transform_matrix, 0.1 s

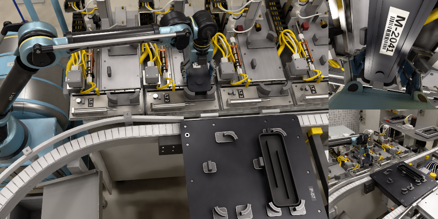R 137 836 890, 17 0 -99, 0 100 0, 94. Camera 864 614 2019, -46 6 -89, 8 100 2
matrix: -0.985 -0.001 0.172 0.137 0.000 1.000 0.001 0.836 -0.172 0.001 -0.985 0.890; gripper: 0.094

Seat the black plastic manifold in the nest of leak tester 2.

matrix: -0.985 0.000 0.171 0.137 0.000 1.000 0.001 0.836 -0.171 0.001 -0.985 0.890; gripper: 0.106
